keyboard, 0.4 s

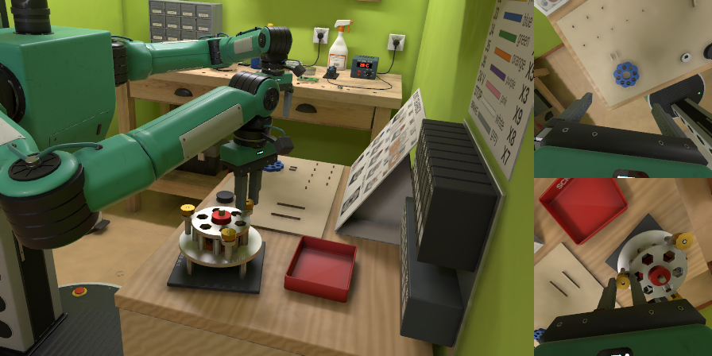R -15 385 754, -1 100 1, -65 0 -76, 25. L 30 345 1221, 0 100 0, -79 0 -61, 110. Camera 503, 2 41 91, 100 -6 0

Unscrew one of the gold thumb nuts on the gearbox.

R> q34 x6
